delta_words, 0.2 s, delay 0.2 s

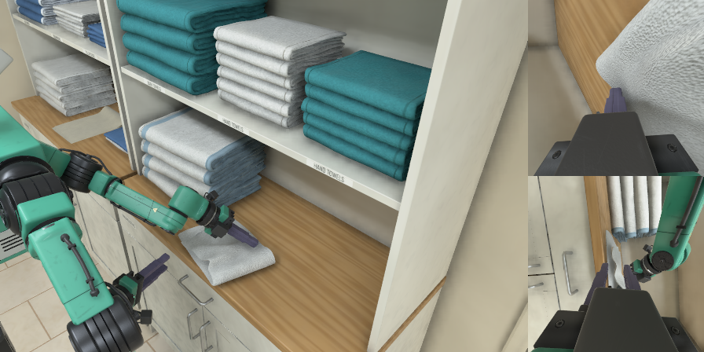R -257 766 760, 46 13 88, 27 -96 0, 28. L -29 781 857, 75 66 5, -66 75 -4, 0. Camera 810, 0 55 84, 100 0 0

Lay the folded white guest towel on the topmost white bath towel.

R right 0 tipaway 0 L right 1 up 2 away 1 tipaway 0
